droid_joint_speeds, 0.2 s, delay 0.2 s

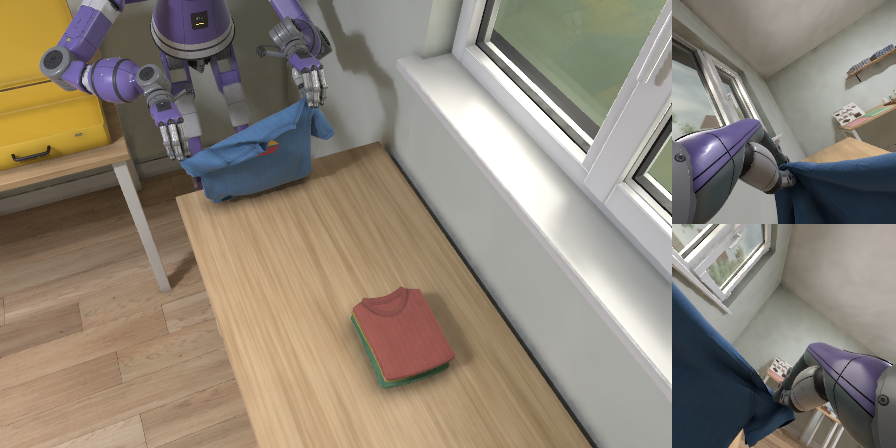R joints 70 50 -54 112 -5 -55 70, 635 -191 1049, 68 0 -73, 73 0 68, 0, tips 13 48 123, 22 47 124, 3 54 128, -13 47 121. L joints 62 23 -27 112 -4 -67 43, 648 142 1119, 69 -4 -72, -72 -11 -68, 0, tips 17 -39 125, 21 -52 126, 7 -50 125, -12 -47 122. Torso joints 455. Base. Camera 1691 -274 2013, -57 27 -77, 40 92 3

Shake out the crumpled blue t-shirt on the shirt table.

[0.06, -0.16, -0.06, -0.37, 0.05, 0.18, -0.09, 1.00, 0.000, 0.000, 0.000, 0.000, 0.000, 0.000, 0.000, 0.000, 0.000, 0.000, 0.000, 0.000, 0.06, -0.07, -0.03, -0.40, 0.01, 0.23, -0.02, 1.00, 0.000, 0.000, 0.000, 0.000, 0.000, 0.000, 0.000, 0.000, 0.000, 0.000, 0.000, 0.000, 0.000, 0.000, 0.000, 0.00]
